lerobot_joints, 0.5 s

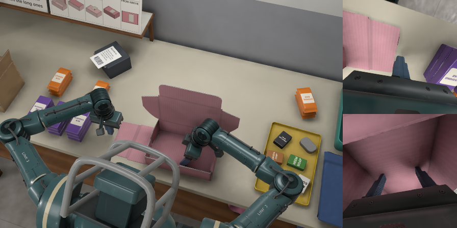R joints 81 33 -85 103 90 -73 -23, 439 -32 17, -1 35 -94, -100 -2 0, 80. L joints 85 60 -83 110 88 -92 51, 429 268 40, 1 0 -100, -2 100 0, 0. Torso joints 253. Base. Camera -224 -235 1305, 52 20 -83, 32 -95 -3
{"right_j1.pos": 80.9, "right_j2.pos": 32.5, "right_j3.pos": -85.3, "right_j4.pos": 102.6, "right_j5.pos": 90.3, "right_j6.pos": -72.6, "right_j7.pos": -22.8, "right_grip.pos": 73, "left_j1.pos": 84.5, "left_j2.pos": 59.8, "left_j3.pos": -83.4, "left_j4.pos": 110.3, "left_j5.pos": 88.0, "left_j6.pos": -92.4, "left_j7.pos": 51.5, "left_grip.pos": 0, "t1.pos": 253.1, "forward.pos": 0.0, "left.pos": 0.0, "turn_left.pos": 0.0}

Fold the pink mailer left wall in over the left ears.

{"right_j1.pos": 80.1, "right_j2.pos": 32.2, "right_j3.pos": -86.1, "right_j4.pos": 102.2, "right_j5.pos": 89.3, "right_j6.pos": -72.0, "right_j7.pos": -23.4, "right_grip.pos": 73, "left_j1.pos": 83.5, "left_j2.pos": 59.4, "left_j3.pos": -83.9, "left_j4.pos": 109.5, "left_j5.pos": 87.2, "left_j6.pos": -91.8, "left_j7.pos": 51.6, "left_grip.pos": 0, "t1.pos": 252.3, "forward.pos": 0.0, "left.pos": 0.0, "turn_left.pos": 0.0}
